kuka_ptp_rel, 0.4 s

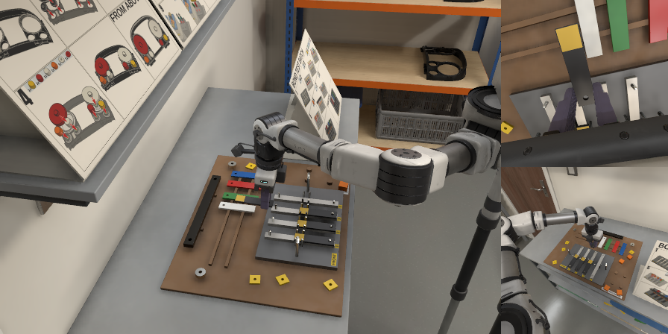R joints -58 105 99 105 80 76 -45, 740 57 78, 5 0 -100, 0 -100 0, 24. Torso joints 653. Base. Camera 573 1006 915, 17 -78 -60, -98 -20 -2

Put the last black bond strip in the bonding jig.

PTP_REL {A1 -5.43, A2 3.30, A3 -2.53, A4 17.70, A5 2.15, A6 -3.17, A7 -12.85}
GRIP(14.8)
